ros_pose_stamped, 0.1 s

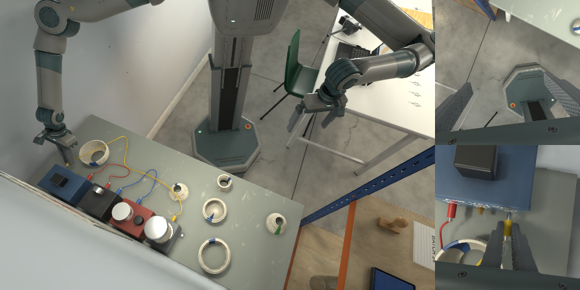R 379 -835 79, 28 -18 -94, -55 -84 0, 14. L 494 168 337, 0 0 -100, 0 -100 0, 128. Base. Camera 913 -267 1034, -48 11 -87, 15 99 4
right_pose: {position: {x: 0.3787, y: -0.8353, z: 0.0790}, orientation: {x: 0.945, y: -0.280, z: 0.161, w: 0.047}}
right_gripper: {position: 0.0135}
left_pose: {position: {x: 0.4938, y: 0.1681, z: 0.3366}, orientation: {x: -1.000, y: 0.000, z: 0.001, w: 0.001}}
left_gripper: {position: 0.1280}
base: {forward: 0.0000, left: 0.0000, turn_left: 0.000}

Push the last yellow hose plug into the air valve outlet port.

right_pose: {position: {x: 0.3795, y: -0.8353, z: 0.0543}, orientation: {x: 0.945, y: -0.279, z: 0.161, w: 0.050}}
right_gripper: {position: 0.0001}
left_pose: {position: {x: 0.4935, y: 0.1683, z: 0.3366}, orientation: {x: -1.000, y: 0.000, z: 0.002, w: 0.000}}
base: {forward: 0.0000, left: 0.0001, turn_left: 0.000}
